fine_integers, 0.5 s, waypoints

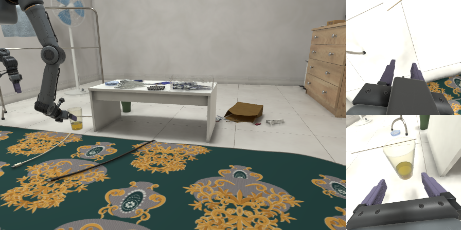R 231 -230 110, 83 15 -54, 18 -98 -1, 94. L 317 243 265, 9 0 -100, -49 -87 -5, 44. Base. Camera -1029 -1316 584, 92 26 -29, 27 -96 -1
23127,-23029,11050,-26668,-2341,-14576,9387,31702,24280,26463,-30113,7990,-1390,4388,0,0,0

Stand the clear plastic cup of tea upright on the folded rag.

30125,-22279,7347,-26777,-2377,-14524,9387,31587,24125,26413,-30129,7992,-1388,4388,-9,-10,2
